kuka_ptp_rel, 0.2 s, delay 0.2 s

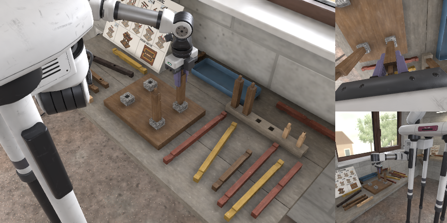R joints -64 93 101 114 92 79 40, 682 63 167, 0 0 -100, 100 0 0, 23. Torso joints 690. Base. Camera 35 -552 925, 48 51 -72, 72 -69 -1

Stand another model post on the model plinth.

PTP_REL {A1 0.04, A2 -0.12, A3 0.21, A4 -0.06, A5 0.18, A6 -0.14, A7 -0.01}
GRIP(0.2)
